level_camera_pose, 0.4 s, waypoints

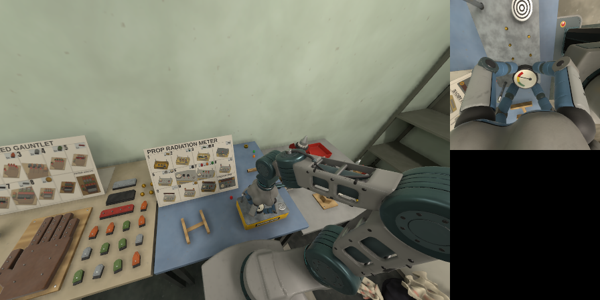R 139 596 304, 0 100 1, -59 1 -81, 47, tips 0 -32 157, 33 0 157, 0 33 157, -33 0 157. Base. Camera 724, 0 68 74, 100 0 0
R535649326500600501441501419047t500500500i500500500m500500500r500500500 B500500500

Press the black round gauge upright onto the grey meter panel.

R530653325500600500441500419033t500508498i491500497m500488496r511500496
